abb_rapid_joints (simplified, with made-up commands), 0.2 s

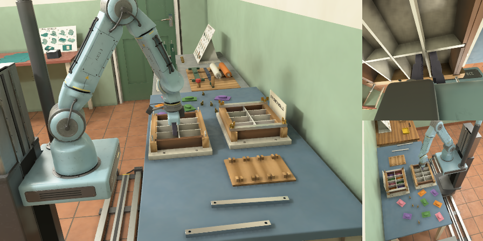R joints -14 27 9 130 -17 27 25, 416 142 61, 0 0 -100, 1 -100 0, 14. Torso joints 531. Base. Camera 409 -1046 603, 3 92 -39, 100 -6 -7
MoveAbsJ [-14.2,27.4,9.3,129.6,-17.4,27.1,24.8], v10, fine, tool0;
g_MoveTo 14.0;
Set_torso [531.1];
Set_base [0.0,0.0,0.0];

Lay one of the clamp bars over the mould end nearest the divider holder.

MoveAbsJ [-12.2,24.4,10.6,128.9,-17.3,31.6,21.7], v150, fine, tool0;
Set_base [0.0,0.1,0.0];
